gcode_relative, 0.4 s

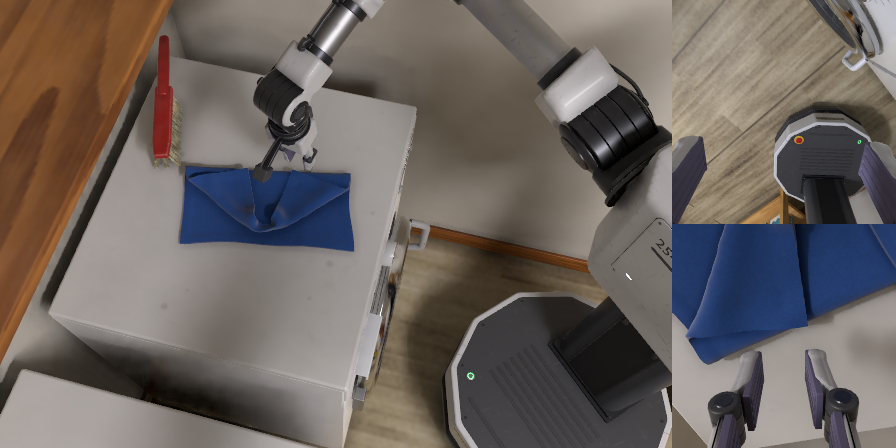R 404 -573 92, -12 -8 -99, 53 -85 0, 28. L 681 247 208, 0 0 -100, 0 -100 0, 96. Camera 667 10 1139, -22 -37 -90, -86 51 0

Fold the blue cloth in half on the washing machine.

T1 G91 G1 X12.3 Y2.0 Z-48.3 A1.9 B-2.9 C1.7 S28.3
T2 G91 G1 X-0.2 Y-0.4 Z0.1
